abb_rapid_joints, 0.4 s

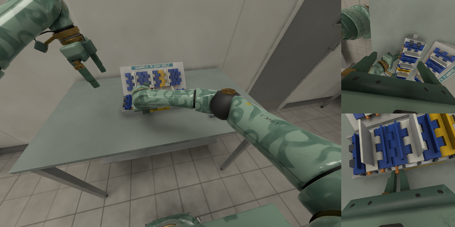R joints 86 3 -92 69 69 -82 98, 638 24 903, 57 2 -82, 2 -100 -1, 10. L joints 105 22 -70 53 140 -133 -7, 617 175 1128, 0 -21 -98, 100 0 0, 110. Torso joints 307. Base. Head -11 46. Camera 158 -16 1344, 68 -14 -72, -20 -98 0
T_ROB_R: MoveAbsJ [85.7,3.1,-92.2,68.6,69.2,-82.4,97.7], vmax, fine, tool0;
T_ROB_R: g_MoveTo 10.5;
T_ROB_L: MoveAbsJ [105.1,21.6,-70.1,53.0,140.4,-132.7,-7.3], vmax, fine, tool0;
T_ROB_L: g_MoveTo 110.0;
Set_torso [306.6];
Set_base [0.0,0.0,0.0];
Set_head [-11.4,45.8];

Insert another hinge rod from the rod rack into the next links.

T_ROB_R: MoveAbsJ [85.7,3.3,-92.4,68.9,68.8,-82.5,97.9], vmax, fine, tool0;
T_ROB_R: g_MoveTo 25.5;
Set_base [0.0,0.1,0.0];
Set_head [-11.2,45.8];
